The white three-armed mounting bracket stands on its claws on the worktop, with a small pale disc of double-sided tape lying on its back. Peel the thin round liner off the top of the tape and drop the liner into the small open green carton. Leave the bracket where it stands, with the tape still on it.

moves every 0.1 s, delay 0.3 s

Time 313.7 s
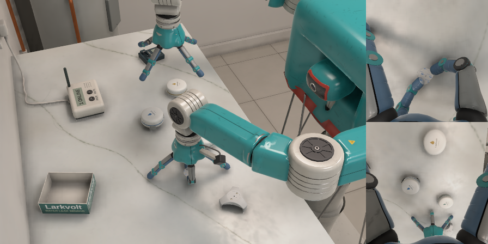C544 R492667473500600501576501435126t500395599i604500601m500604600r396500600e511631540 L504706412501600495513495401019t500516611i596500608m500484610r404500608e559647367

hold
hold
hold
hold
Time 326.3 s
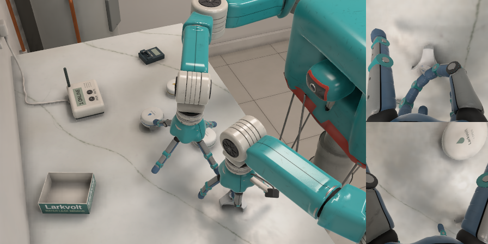C544 R501692418492599507571510430126t500395599i604500601m500604600r396500600e517639486 L529698391500599513503513401000t500504610i583500619m500496610r425500622e582646333

hold
L501499500502500500500
hold
hold
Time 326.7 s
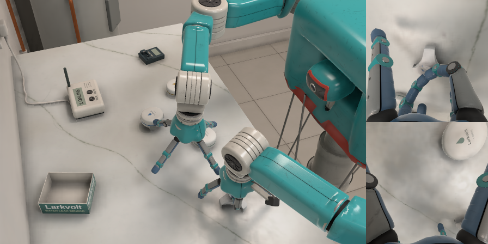C544 R501692418492599507571510430126t500395599i604500601m500604600r396500600e517639486 L529698391499596526503526404000t500504610i583500619m500496610r425500622e586648330

R501498500
hold
hold
hold
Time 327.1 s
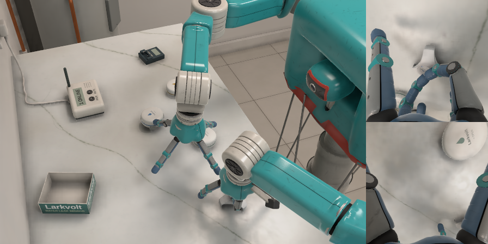C544 R501692418492599507571510430126t500395599i604500601m500604600r396500600e517639486 L529698391499596528503528404000t500504610i583500619m500496610r425500622e586649330

L501498501495500500500
L501497501490500499500
L500496502487500499500
L500496502488500500500
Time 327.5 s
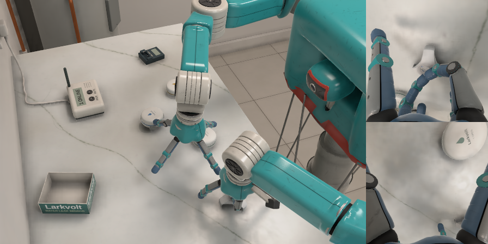C544 R501692418492599507571510430126t500395599i604500601m500604600r396500600e517639486 L529698391499596528503528404000t500504610i583500619m500496610r425500622e586649330

L501495501490500500500
L501495500492500500500
L501495500493500500500
L501495500493500500500
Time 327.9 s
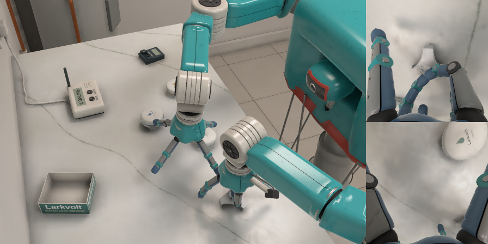C544 R501692418492599507571510430126t500395599i604500601m500604600r396500600e517639486 L529698391500599512503512401000t500504610i583500619m500496610r425500622e582645334

L501495499
L501496498
L501498497
L502500497
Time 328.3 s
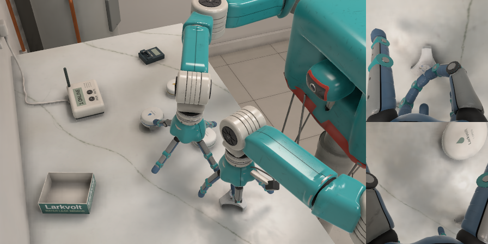C544 R501692418492599507571510430126t500395599i604500601m500604600r396500600e517639486 L529696390500600501503501400000t500504610i583500619m500496610r425500622e579642336

L501500498
L501501500
L501501501501500500500
L501502501
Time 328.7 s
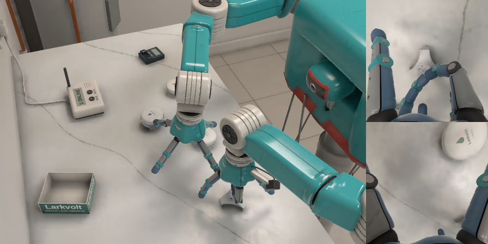C544 R501692418492599507571510430126t500395599i604500601m500604600r396500600e517639486 L529696389500600500503500400000t500504610i583500619m500496610r425500622e579642336

L500501501502500500500
L501501501503500500500
L501501500505500500500
L501501500506500500500
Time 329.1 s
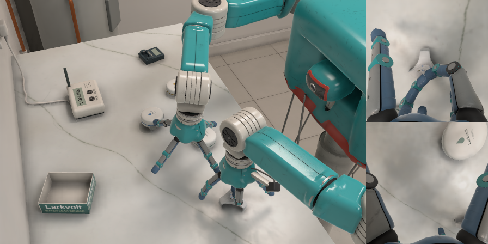C544 R501692418492599507571510430126t500395599i604500601m500604600r396500600e517639486 L529697389500600501503501400000t500504610i583500619m500496610r425500622e579643336

L501500500507500501500
L501500499507500501500
L501500499508500500500
L501500500509500500500
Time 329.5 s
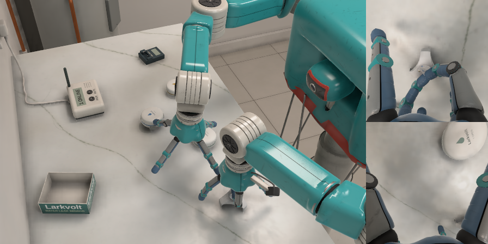C544 R501692418492599507571510430126t500395599i604500601m500604600r396500600e517639486 L529698389500600508503508400000t500504610i583500619m500496610r425500622e581644334

L501500500509500501500
L501500500509500501500
L501500499509500500500
L501500499509500500500
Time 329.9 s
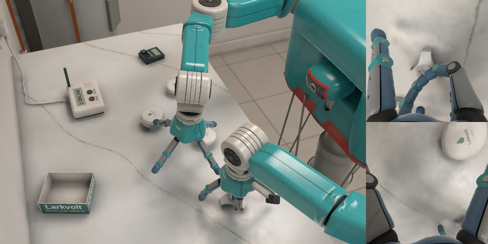C544 R501692418492599507571510430126t500395599i604500601m500604600r396500600e517639486 L529698389500598519503519402000t500504610i583500619m500496610r425500622e584647331

L501500499510500500500
L501499499510500501500
L501499499509500501500
L501499499508500500500
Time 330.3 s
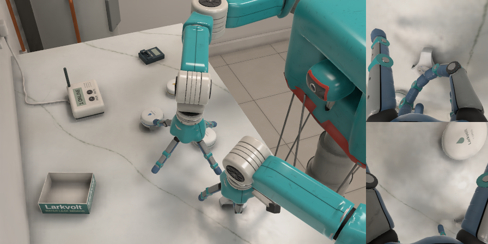C544 R501692418492599507571510430126t500395599i604500601m500604600r396500600e517639486 L529699389500595532503532405000t500504610i583500619m500496610r425500622e588650329

L500499500505500500500
hold
L501498501
hold
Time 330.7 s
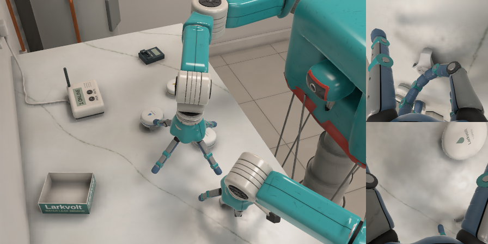C544 R501692418492599507571510430126t500395599i604500601m500604600r396500600e517639486 L529699389499589545502545411000t500504610i583500619m500496610r425500622e592653327

hold
hold
R504500498
R507502496
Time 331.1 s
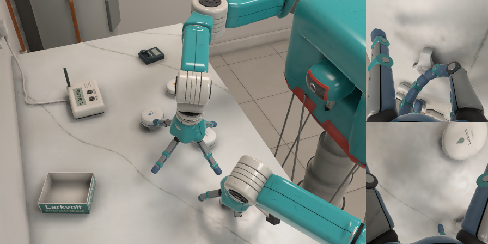C544 R501692418492599507571510430126t500395599i604500601m500604600r396500600e517639486 L529699389499589546503546411000t500504610i583500619m500496610r425500622e592654327

R510505493
R512507492e505500490
R512508491e506501489
R512508491500500500500
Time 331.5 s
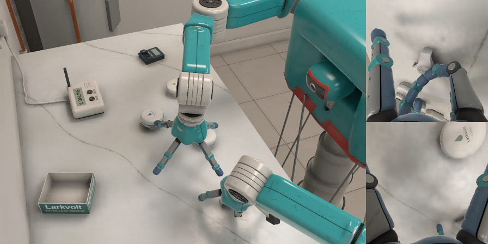C544 R502693417492599507571510430126t500395599i604500601m500604600r396500600e518640485 L529699389499589546503546411000t500504610i583500619m500496610r425500622e592654327

R511509492
R508507494
R505504496
R504503497
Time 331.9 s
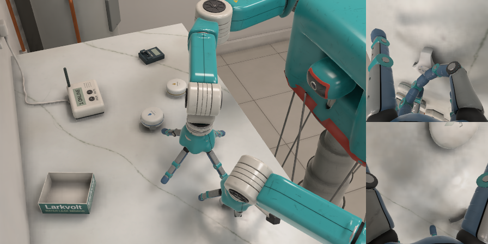C544 R507697413493599507571510430126t500395599i604500601m500604600r396500600e520641481 L529699389499589546502546411000t500504610i583500619m500496610r425500622e592653327

R503502498
R502501499
R501501500
hold
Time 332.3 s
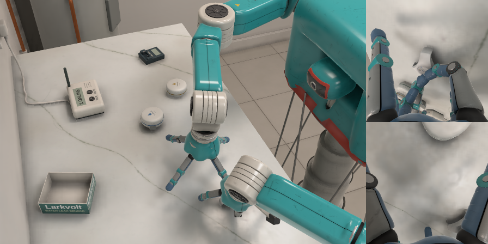C544 R509700411493599507571510430126t500395599i604500601m500604600r396500600e522643479 L529699389499589546503546411000t500504610i583500619m500496610r425500622e592653327

R502500500
hold
R501499500
Rm500502497
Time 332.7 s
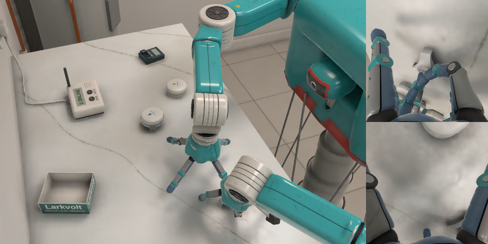C544 R509701411493599507571510430126t500395599i604500601m500604600r396500600e522643478 L529699389499589546502546411000t500504610i583500619m500496610r425500622e592653327

hold
hold
R501499501501500501500
R501500501
